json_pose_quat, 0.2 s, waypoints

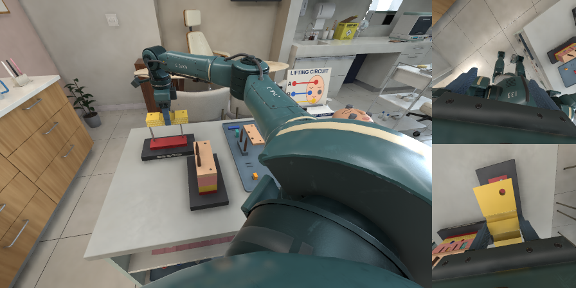R 574 -398 1036, 0 0 -100, 75 -66 0, 56. L 257 131 1387, 0 0 -100, 0 -100 0, 110. Base. Head -52 40. Camera 82 -67 1377, 47 -60 -64, -79 -62 0
{"right": {"position": [0.574, -0.398, 1.036], "rotation": [0.001, -0.911, -0.413, -0.001], "gripper": 0.056}, "left": {"position": [0.257, 0.131, 1.387], "rotation": [0.000, 1.000, 0.000, 0.000], "gripper": 0.110}, "base": [0.000, 0.000, 0.000], "head": [-0.906, 0.697]}

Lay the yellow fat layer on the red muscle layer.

{"right": {"position": [0.582, -0.389, 1.034], "rotation": [0.000, -0.911, -0.413, -0.002], "gripper": 0.042}}
